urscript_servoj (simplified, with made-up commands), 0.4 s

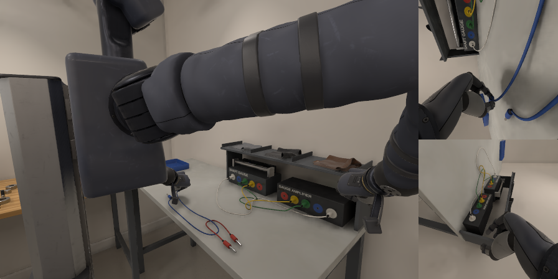R joints 112 63 -147 96 -149 -17 172, 602 -319 170, 79 0 -62, 0 100 0, 12, tips 14 28 124, 15 66 125, 7 43 74, -10 40 66, -22 39 60. L joints 0 52 -58 130 -32 -105 43, 320 342 42, 1 78 -62, -100 1 -1, 1, tips 15 -35 124, 17 -58 126, 7 -44 65, -10 -41 58, -22 -40 53. Torso joints 782. Base. Camera -24 -542 432, 51 85 -15, 85 -52 -2
right: servoj([1.9577, 1.0946, -2.5615, 1.6806, -2.6011, -0.2908, 3.0061])
right: rq_move(224)
right: set_thumb([0.014, 0.028, 0.124])
right: set_index([0.015, 0.066, 0.125])
right: set_middle([0.007, 0.043, 0.074])
right: set_ring([-0.010, 0.040, 0.066])
right: set_little([-0.022, 0.039, 0.060])
left: servoj([0.0068, 0.9135, -1.0146, 2.2764, -0.5541, -1.8397, 0.7431])
left: rq_move(253)
left: set_thumb([0.015, -0.035, 0.124])
left: set_index([0.017, -0.058, 0.126])
left: set_middle([0.007, -0.044, 0.065])
left: set_ring([-0.010, -0.041, 0.058])
left: set_little([-0.022, -0.040, 0.053])
set_torso([0.782])
set_base([0.000, 0.000, 0.0000])

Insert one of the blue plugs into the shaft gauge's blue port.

right: rq_move(222)
right: set_middle([0.007, 0.044, 0.074])
right: set_ring([-0.010, 0.041, 0.065])
right: set_little([-0.021, 0.039, 0.060])
left: servoj([0.0201, 0.9958, -1.0210, 2.3470, -0.5404, -1.7249, 0.7099])
left: rq_move(255)
left: set_thumb([0.018, -0.051, 0.119])
left: set_index([0.019, -0.041, 0.120])
left: set_middle([0.007, -0.045, 0.063])
left: set_ring([-0.010, -0.042, 0.056])
left: set_little([-0.021, -0.041, 0.051])
